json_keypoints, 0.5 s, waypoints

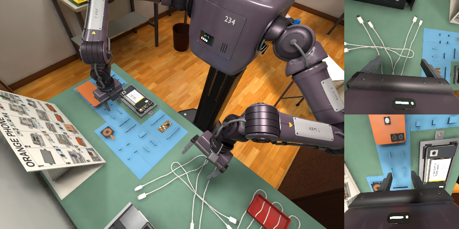R 484 -239 54, 0 0 -100, -100 -1 0, 52. L 451 223 124, 39 -15 -91, -3 -99 15, 110. Base. Camera 676 269 719, -43 -35 -83, -69 72 6
{"right": {"points": [484.6, -238.7, 174.4, 520.4, -238.6, 54.4, 448.6, -239.6, 54.5]}, "left": {"points": [404.2, 241.6, 233.2, 449.6, 159.2, 134.3, 453.4, 287.6, 114.5]}, "base": [0.0, 0.0, 0.000]}

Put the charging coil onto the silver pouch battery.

{"right": {"points": [578.1, -170.1, 170.4, 614.3, -169.9, 50.5, 542.5, -170.8, 50.3]}, "left": {"points": [403.9, 242.4, 233.9, 449.3, 160.0, 135.2, 453.2, 288.4, 115.2]}}
